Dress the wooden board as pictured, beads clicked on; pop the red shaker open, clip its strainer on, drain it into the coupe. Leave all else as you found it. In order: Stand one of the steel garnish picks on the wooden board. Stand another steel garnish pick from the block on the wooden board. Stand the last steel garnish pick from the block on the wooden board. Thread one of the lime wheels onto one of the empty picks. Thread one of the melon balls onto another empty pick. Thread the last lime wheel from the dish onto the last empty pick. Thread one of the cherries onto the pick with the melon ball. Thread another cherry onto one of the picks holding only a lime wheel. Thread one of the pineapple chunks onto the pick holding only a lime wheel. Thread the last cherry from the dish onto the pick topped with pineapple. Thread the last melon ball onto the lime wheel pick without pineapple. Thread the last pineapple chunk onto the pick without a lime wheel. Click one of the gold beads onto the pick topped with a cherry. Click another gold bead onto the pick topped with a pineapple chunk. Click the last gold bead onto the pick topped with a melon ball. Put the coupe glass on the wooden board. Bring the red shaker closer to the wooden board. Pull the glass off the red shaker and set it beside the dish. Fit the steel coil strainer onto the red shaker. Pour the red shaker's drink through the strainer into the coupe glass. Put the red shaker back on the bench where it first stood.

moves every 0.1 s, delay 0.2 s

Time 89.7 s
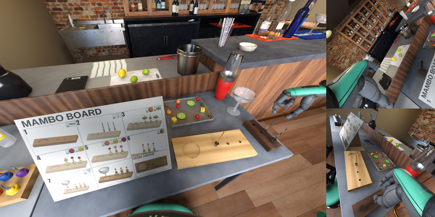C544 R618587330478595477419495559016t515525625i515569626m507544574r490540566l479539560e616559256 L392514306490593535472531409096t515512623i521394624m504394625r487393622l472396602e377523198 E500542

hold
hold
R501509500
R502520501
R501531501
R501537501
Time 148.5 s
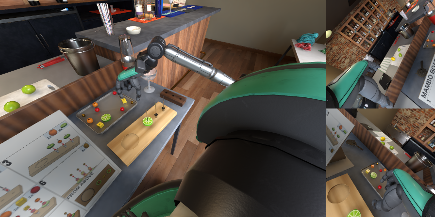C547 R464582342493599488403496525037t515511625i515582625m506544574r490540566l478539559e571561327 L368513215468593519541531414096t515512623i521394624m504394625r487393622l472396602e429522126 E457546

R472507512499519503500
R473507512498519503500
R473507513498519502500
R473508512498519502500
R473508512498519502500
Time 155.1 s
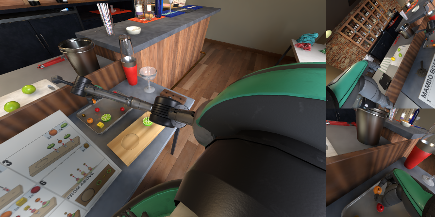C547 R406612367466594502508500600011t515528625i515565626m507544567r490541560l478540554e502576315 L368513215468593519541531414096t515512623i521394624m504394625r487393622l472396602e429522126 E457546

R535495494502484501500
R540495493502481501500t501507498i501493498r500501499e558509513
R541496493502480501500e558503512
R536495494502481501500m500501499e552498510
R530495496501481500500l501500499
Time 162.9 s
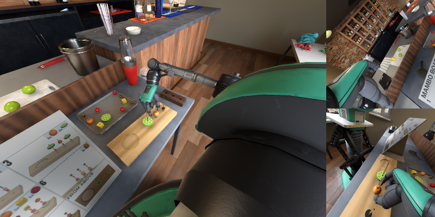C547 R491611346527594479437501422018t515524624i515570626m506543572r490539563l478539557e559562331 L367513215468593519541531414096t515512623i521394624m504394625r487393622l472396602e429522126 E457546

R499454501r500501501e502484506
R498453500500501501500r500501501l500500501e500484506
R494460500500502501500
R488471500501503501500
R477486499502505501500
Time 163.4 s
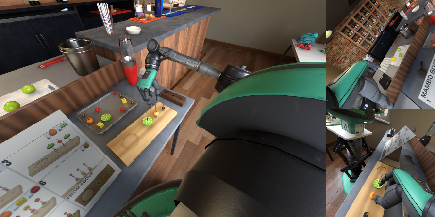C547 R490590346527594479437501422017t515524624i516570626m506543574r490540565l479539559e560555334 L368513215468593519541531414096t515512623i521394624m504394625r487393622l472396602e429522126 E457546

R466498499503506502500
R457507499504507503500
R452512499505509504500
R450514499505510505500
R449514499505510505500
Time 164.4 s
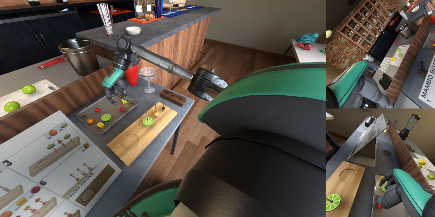C547 R448592346512598487419502442017t515524624i516570626m506543574r490540566l479539560e535561335 L367513215468593519541531414096t515512623i521394624m504394625r487393622l472396602e429522126 E457546

R466525499504506503500e481505495
R478526499503505503500
R489523500502503502500
R497516500502502501500
R500508500
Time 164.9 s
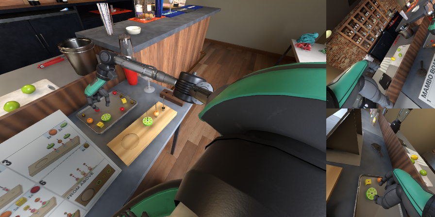C547 R428602345505600493412501453017t515524624i516570626m506543574r490540566l479539560e523563333 L368513214468593519541531414096t515512623i521394624m504394625r487393622l472396602e429522126 E457546

hold
hold
R500505500t500498500i500502500
R500510500t500492500i500508500
R500516501t500487500i500512500
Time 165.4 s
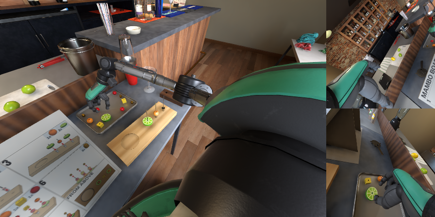C547 R427606346504600494411501455017t515524624i516570626m506543574r490540566l479539560e523565332 L368513215468593519541531414096t515512623i521394624m504394625r487393622l472396602e429522126 E457546

R500519501
R500520501t500494500
R501518500
R500515500500500501500
R500512500
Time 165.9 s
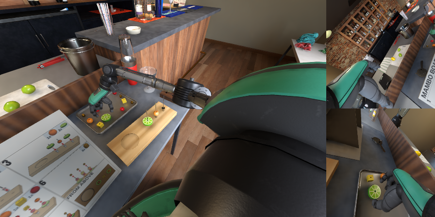C547 R427615346504600494411501455036t515512624i516582626m506543574r490540566l479539560e522568330 L368513215468593519541531414096t515512623i521394624m504394625r487393622l472396602e429522126 E457546

R500509500
R500508500
hold
Ri499501500
R501502500
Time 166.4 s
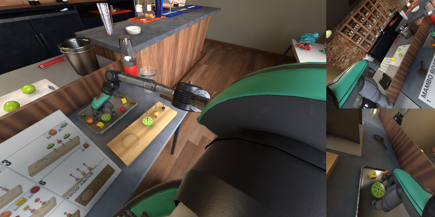C547 R426621346503600494411500455036t515511624i516582626m506543574r490540566l479539560e521570329 L368513215468593519541531414096t515512623i521394624m504394625r487393622l472396602e429522126 E457546

hold
R501502500500500499500
Ri500502500
R500501500
hold
Ri500502499
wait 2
Rt500503500i500497500
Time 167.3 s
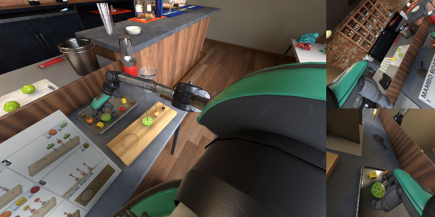C547 R426621346503600494411500455037t515511624i515582625m506543574r490540566l479539560e521570329 L368513215468593519541531414096t515512623i521394624m504394625r487393622l472396602e429522126 E457546

Rt500505500i500494501
hold
Rt500504500i500495500
Rt500503500i500495500
Rt500503500i500495500
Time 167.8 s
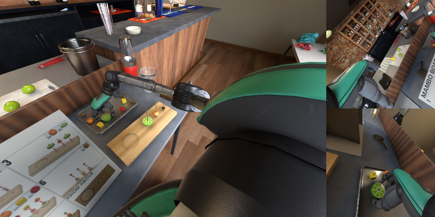C547 R426621346503600494411500455030t515516624i515578625m506543574r490540566l479539560e521570329 L368513215468593519541531414096t515512623i521394624m504394625r487393622l472396602e429522126 E457546

R501501500t500504500i500495500
Rt500504500i500495500
Rt500496500i500503500
Rt500493500i500505500
Rt501492500i501506500
Rt501497500
Ri501504500
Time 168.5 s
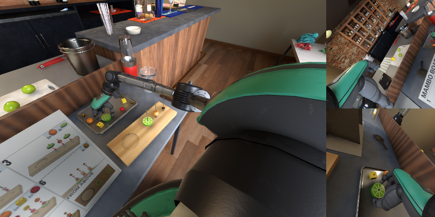C547 R426621346503600494411500455030t515515625i515578625m506543574r490540566l479539560e521570329 L368513215468593519541531414096t515512623i521394624m504394625r487393622l472396602e429522126 E457546

Ri500503500
Rt500501500i500503500
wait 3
Rt499505500i499496500
Ri499495500
hold
Rt500504500i500495500
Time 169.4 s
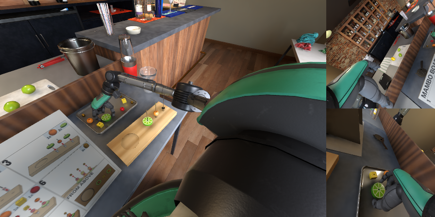C547 R427621346503600494411500455033t515514625i515581625m506543574r490540566l479539560e521570329 L368513215468593519541531414096t515512623i521394624m504394625r487393622l472396602e429522126 E457546

Rt500504500i500495500
Ri500495500
Rt500504500i500495500
Rt501494500i501503500
Rt501493500i501504500
Rt501492499
Rt500495499i500504500
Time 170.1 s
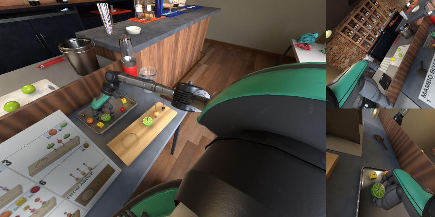C547 R426621346503600494411500455029t515517625i515578625m506543574r490540566l479539560e521570329 L368513215468593519541531414096t515512623i521394624m504394625r487393622l472396602e429522126 E457546

Rt500499500
Rt500502500
hold
R500500500
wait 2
Rt500505500i500496500
Ri500495500
hold
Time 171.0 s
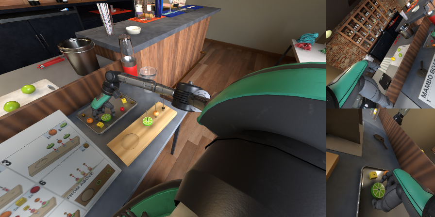C547 R427621346503600494411500455034t516513624i515581625m506543574r490540566l479539560e522570329 L368513215468593519541531414096t515512623i521394624m504394625r487393622l472396602e429522126 E457546

Rt500504500i500495500
Rt499503500i500495500
Rt499503500i500495500
Rt500502500i500497500
Rt501507499i501493499m500500498r500500498l500500498
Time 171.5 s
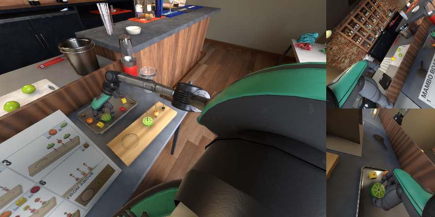C547 R427621346503600494411500455027t515518624i515576626m506543574r490540566l479539560e522570329 L368513215468593519541531414096t515512623i521394624m504394625r487393622l472396602e429522126 E457546

Rt501509498i501490498m500500497r500500497l501500497
Rm500500497
Rt501510499i501489499m500500497r500500497l501501497
R500497500i501490499m500500497r500500497
R500492500m500500497l500500498
R500487500m500500497r500500497l500500498
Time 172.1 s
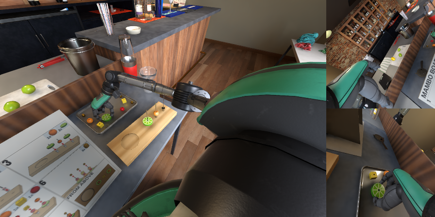C547 R427621346504600494411500455025t515519624i515575625m506543570r490540562l479540556e522570329 L368513215468593519541531414096t515512623i521394624m504394625r487393622l472396602e429522126 E457546

R500487500
R500490500m500500497r500501497l500501498
R500495500
Rm500500497l500501498
Rm500501498r499501499
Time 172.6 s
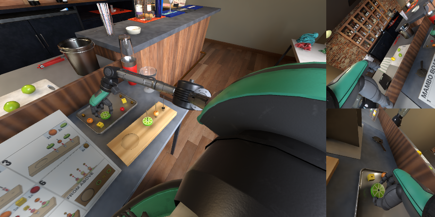C547 R427616346504600494411501455025t516519624i515574626m506543566r490541558l479541553e522568330 L368513215468593519541531414096t515512623i521394624m504394625r487393622l472396602e429522126 E457546

hold
hold
Rm500501499r500501499e496508493
Re493515488
Re492517486
Re491517486
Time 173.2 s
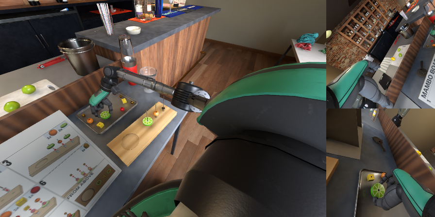C547 R426616346503600494411500455026t516519624i515574626m506545563r490542556l478541551e521570329 L367513215468593519541531414096t515512623i521394624m504394625r487393622l472396602e429522126 E457546

Re490515486
Re491512487
hold
hold
hold
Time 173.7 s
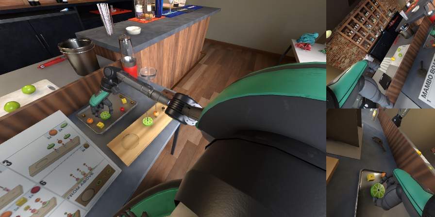C547 R427616346503600494411500455026t516519624i515574626m506545562r490542556l478541551e517578321 L368513215468593519541531414096t515512623i521394624m504394625r487393622l472396602e429522126 E457546

R502490500
R504478501
R512469502
R522466503
R535468506
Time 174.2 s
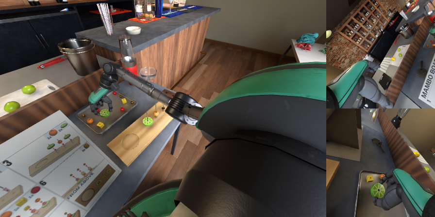C547 R428610346503600494411500455026t516519624i515574626m506545562r490542556l478541551e517578322 L367513215468593519541531414096t515512623i521394624m504394625r487393622l472396602e429522126 E457546

R545473508
R551477508
R553479508
R553479509
R552479509
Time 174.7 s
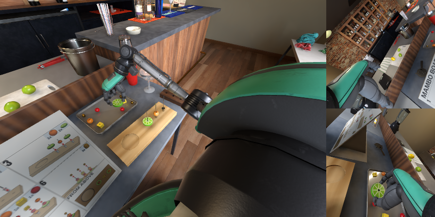C547 R449595349503600495411500455026t516519624i515574626m506545562r490542556l478541551e532577326 L367513215468593519541531414096t515512623i521394624m504394625r487393622l472396602e429522126 E457546

R552479508500499499500e539490503
R553479508e543484503
R553479509e547477502
R552480509e546473499
R549484508e540478495
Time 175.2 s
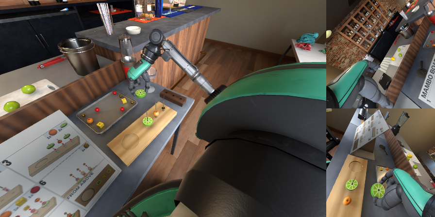C547 R477584353503600495411501455026t516519624i515574626m506545562r490542556l478541551e554573327 L368513215468593519541531414096t515512623i521394624m504394625r487393622l472396602e429522126 E457546

R544489507
R534502505
R523513504
R513519502
R505519501
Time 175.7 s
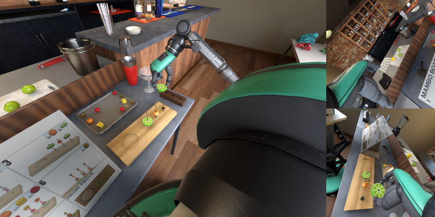C547 R499580357503600495411500455026t516519624i515574626m506545562r490542556l478541551e574564323 L368513215468593519541531414096t515512623i521394624m504394625r487393622l472396602e429522126 E457546

R501512500
hold
R500500500
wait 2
R500504500
R499509499
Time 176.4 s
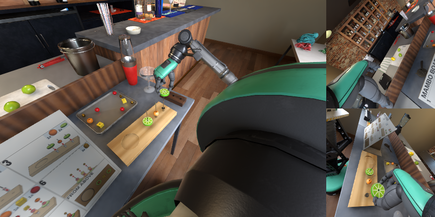C547 R502586357504600494411501455026t516519624i515574626m506545562r490542556l478541551e576566320 L368513215468593519541531414096t515512623i521394624m504394625r487393622l472396602e429522126 E457546

R499510499
R499508499
R500506500
R500505500
R500503500
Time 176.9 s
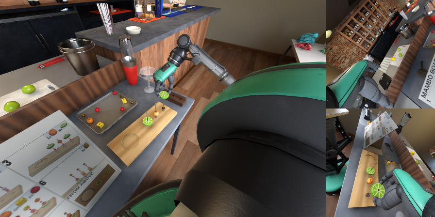C547 R501590357504600494411501455026t516519624i515574626m506545562r490542556l478541551e577567319 L368513215468593519541531414096t515512623i521394624m504394625r487393622l472396602e429522126 E457546

hold
R500500500
hold
R500501500
R500508500
R500517500
R500526500
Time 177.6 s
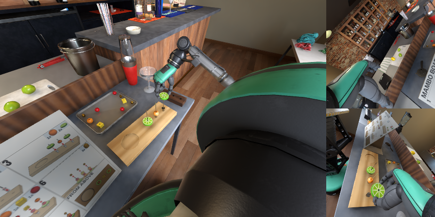C547 R501593357504600494411501455026t516519624i515574626m506545562r490542556l478541551e577568319 L368513215468593519541531414096t515512623i521394624m504394625r487393622l472396602e429522126 E457546

R500530500
R500530499
R500527500
R501521500
R500515500
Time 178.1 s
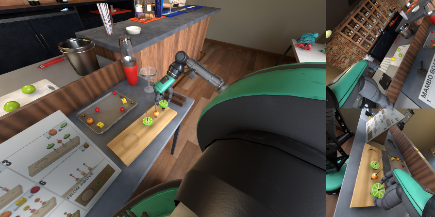C547 R501606357504600494411501455026t516519624i515574626m506545562r490542556l478541551e577572316 L368513215468593519541531414096t515512623i521394624m504394625r487393622l472396602e429522126 E457546

R500508499
R500502500
hold
hold
hold
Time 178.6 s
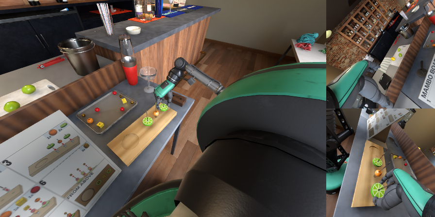C547 R501612357504600494411501455026t516519624i515574626m506545562r490542556l478541551e576574314 L368513215468593519541531414096t515512623i521394624m504394625r487393622l472396602e429522126 E457546

Rt500505499i500495499
Rt500499500i500499500
Ri500501500
Rt500499500i500502500
Rt500498500i500502500
Rt500497500i500503500
Rt500495500i500505500m500499504r500500503l500499502
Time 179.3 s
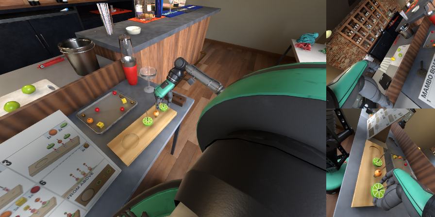C547 R501612357504600495411501455028t516517625i515576626m506545562r490542556l478541551e576574314 L368513215468593519541531414096t515512623i521394624m504394625r487393622l472396602e429522126 E457546

Ri500504500m500498507r500499504l500498505
Ri500502500m500499508r500497504
Rm500500506r500499505
R500494500m500500505r500499504l501500502
R500485500r500501503
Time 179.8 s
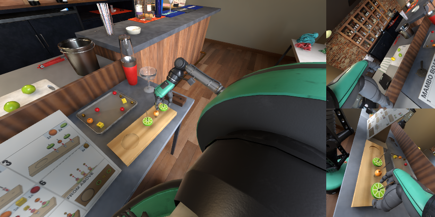C547 R501612357504600494411501455035t515512624i515581626m506543569r490541560l478539555e576574314 L368513215468593519541531414096t515512623i521394624m504394625r487393622l472396602e429522126 E457546

R500473500r500500502l501500502
R500461500r500500502l500500502
R499455500t499501500
R499457500r500500501l500500501
R497467501499503500500
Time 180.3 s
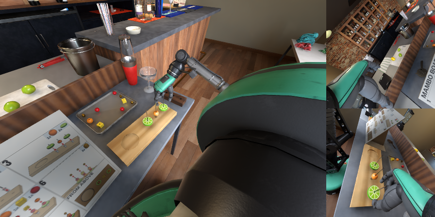C547 R501601357504600495411501455035t515512624i515581626m506543574r490540565l479539558e577571316 L368513215468593519541531414096t515512623i521394624m504394625r487393622l472396602e429522126 E457546

R494479503499506500500
R489488506500509500500
R483492509500512500500
R476493512500515500500
R471494514501517500500
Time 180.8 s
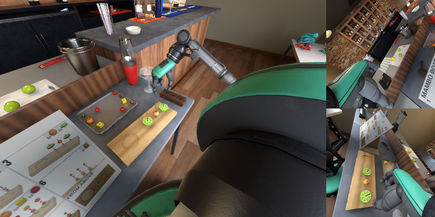C547 R499586358503600494408501462034t515513624i515581626m506543574r490540566l478539559e575566321 L368513215468593519541531414096t515512623i521394624m504394625r487393622l472396602e429522126 E457546

R469496515501518500500
R469497516501519500500
R469498516501519500500
R470500515501519500500
R471502514501519501500
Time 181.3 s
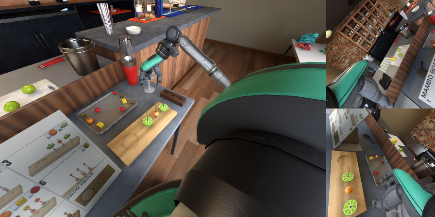C547 R482582367502600493400502495034t515513624i515581626m506543574r490540566l479539559e564567327 L368513215468593519541531414096t515512623i521394624m504394625r487393622l472396602e429522126 E457546

R473503514501519501500
R475504513501519502500
R476506512501519502500
R476508512501518502500
R476510512500518501500
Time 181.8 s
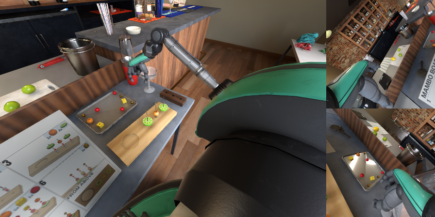C547 R469583373499600493403501526034t515513624i515581626m506543574r490540566l479539559e557568329 L368513215468593519541531414096t515512623i521394624m504394625r487393622l472396602e429522126 E457546

R475512512500519501500
R472513514500519501500
R468516515500519501500
R464519517500519500500
R460521518500519499500
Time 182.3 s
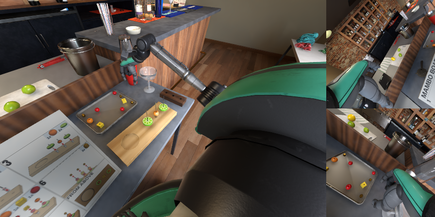C547 R455588380495600494418499557034t515513624i515581626m506543574r490540566l479539559e546571329 L368513215468593519541531414096t515512623i521394624m504394625r487393622l472396602e429522126 E457546

R457522519501518499500
R458524518501517499500
R461525517501517499500
R470522513501514499500
R482517507501510499500
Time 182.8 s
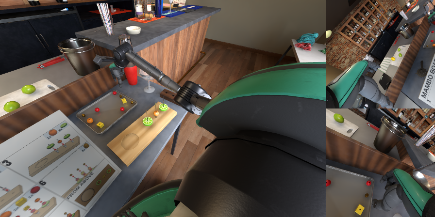C547 R434599390494600494441501580034t515513624i515581626m506543574r490540566l479539559e522570329 L368513215468593519541531414096t515512623i521394624m504394625r487393622l472396602e429522126 E457546

R492511503501506500500
R497505501501503500500
hold
hold
hold
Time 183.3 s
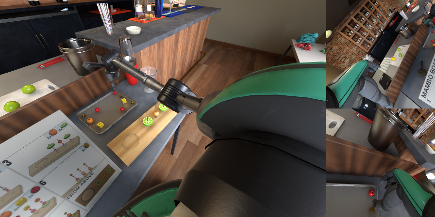C547 R425606394494600496455501589034t515513624i515581626m506543574r490540566l479539559e509567326 L368513215468593519541531414096t515512623i521394624m504394625r487393622l472396602e429522126 E457546

R500504500500499500500t500505500i500495500
R500508499500497500500t500511500i500489500
R499512498500495500500t500508500i500491500
R499515498500495500500t501505499i501495499
R499517498t501500500i500497500
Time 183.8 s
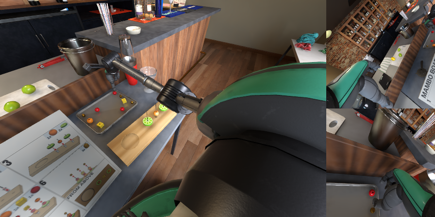C547 R425609394494600496452501588024t515520625i515574626m506543574r490540566l479539559e510568326 L368513215468593519541531414096t515512623i521394624m504394625r487393622l472396602e429522126 E457546

R500517499500499500500t500499500i500499500
R500514500t500503499i500495499r500500499
R500511500t500501500i500498500r500500501
R501509500t500501500r500500501
R501507500t500504499i500496499m500500499r500500499l500500499
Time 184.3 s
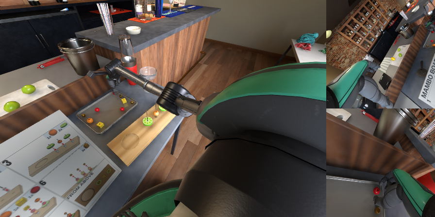C547 R425617394495600496449501586018t515523624i516568625m506543574r490540565l479539559e509569324 L368513215468593519541531414096t515512623i521394624m504394625r487393622l472396602e429522126 E457546

R500503500t500501500i499500500m500500501r500500499l501500500
Rt500501500i500498500
Rt500504500i500495499m500500499r500500499l500500499
Rt500499500i500499500m500501500r500500501l500500501
Rt500500501i500499501
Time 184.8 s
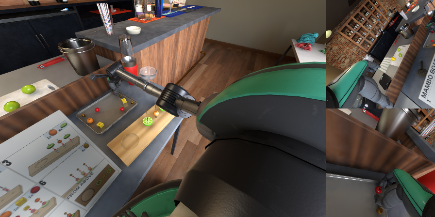C547 R425619394495600496449501586016t515525624i515568625m506543574r490540565l479539559e509570324 L368513215468593519541531414096t515512623i521394624m504394625r487393622l472396602e429522126 E457546

Rt500502501i500498501m500500501
Ri500496500
Rt500506500i500494500
Rt499506500i500494500
Rt500504499i501496499r500500499l500500499
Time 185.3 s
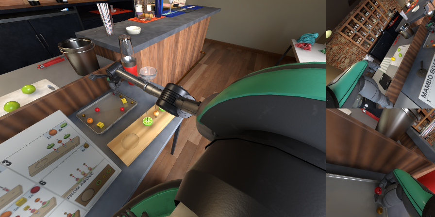C547 R425619394495600496449501586011t515528625i515563626m506543574r490540566l479539560e509570324 L368513215468593519541531414096t515512623i521394624m504394625r487393622l472396602e429522126 E457546

Rt500508498i501493497m500500497r500500497l500500497
Rt501508497
Rt501510498i501491498m500500497r500500497l501500497
Rm500500497r500500497l501501498
hold
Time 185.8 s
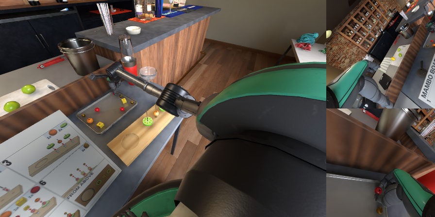C547 R425619394495600496449501586009t515529625i515562625m506544572r490540564l479539557e509570324 L368513215468593519541531414096t515512623i521394624m504394625r487393622l472396602e429522126 E457546

Rm500500497r500500497l500500498
hold
R500499500m500500497r500501497l500500498
R500492500
R500483500500499500500
